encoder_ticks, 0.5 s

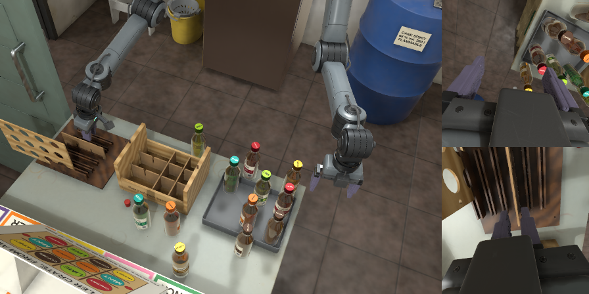R joints 0 12 16 74 -8 -77 91, 392 -470 988, -4 -17 -99, -98 17 1, 20. L joints 22 3 9 80 -1 -102 -8, 552 327 1164, 0 0 -100, 0 -100 0, 94. Torso joints 786. Base. Camera 1204 70 2134, -60 -6 -80, -18 98 6
2050,2187,2231,2893,1956,1172,3089,20,2301,2086,2145,2954,2039,887,1952,94,786,0,0,2048

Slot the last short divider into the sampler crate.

2058,2187,2226,2867,1970,1187,3097,20,2301,2086,2145,2954,2039,887,1952,94,786,0,0,2048
